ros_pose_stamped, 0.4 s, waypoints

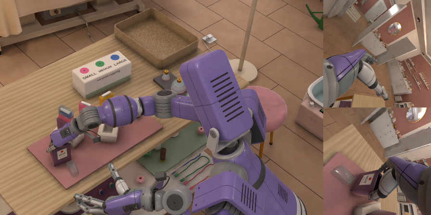R 710 -179 107, 29 -34 -89, 76 65 0, 50, tips 15 4 124, 16 94 127, 6 43 71, -10 40 63. L 417 310 587, 82 -57 -7, -53 -80 26, 96, tips 15 12 123, 21 -106 124, 4 -106 125, -13 -107 122. Base. Camera 163 1115 1697, 9 -71 -70, -98 -18 6
right_pose: {position: {x: 0.7104, y: -0.1793, z: 0.1069}, orientation: {x: 0.406, y: 0.885, z: -0.095, w: 0.209}}
right_gripper: {position: 0.0500}
right_thumb: {thumb_x: 0.0151, thumb_y: 0.0038, thumb_z: 0.1244}
right_index: {index_x: 0.0155, index_y: 0.0941, index_z: 0.1270}
right_middle: {middle_x: 0.0060, middle_y: 0.0435, middle_z: 0.0710}
right_ring: {ring_x: -0.0101, ring_y: 0.0401, ring_z: 0.0630}
left_pose: {position: {x: 0.4173, y: 0.3100, z: 0.5874}, orientation: {x: 0.722, y: -0.124, z: 0.617, w: 0.288}}
left_gripper: {position: 0.0960}
left_thumb: {thumb_x: 0.0150, thumb_y: 0.0120, thumb_z: 0.1231}
left_index: {index_x: 0.0211, index_y: -0.1056, index_z: 0.1242}
left_middle: {middle_x: 0.0040, middle_y: -0.1062, middle_z: 0.1253}
left_ring: {ring_x: -0.0126, ring_y: -0.1069, ring_z: 0.1215}
base: {forward: 0.0000, left: 0.0000, turn_left: 0.000}

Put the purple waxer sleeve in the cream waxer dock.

right_pose: {position: {x: 0.6978, y: -0.1971, z: 0.1594}, orientation: {x: 0.368, y: 0.901, z: -0.086, w: 0.213}}
right_gripper: {position: 0.0347}
right_thumb: {thumb_x: 0.0161, thumb_y: 0.0273, thumb_z: 0.1234}
right_index: {index_x: 0.0150, index_y: 0.0798, index_z: 0.1283}
right_middle: {middle_x: 0.0060, middle_y: 0.0435, middle_z: 0.0669}
right_ring: {ring_x: -0.0101, ring_y: 0.0407, ring_z: 0.0590}
left_pose: {position: {x: 0.4163, y: 0.3099, z: 0.5877}, orientation: {x: 0.722, y: -0.123, z: 0.617, w: 0.287}}
base: {forward: -0.0001, left: -0.0002, turn_left: 0.000}
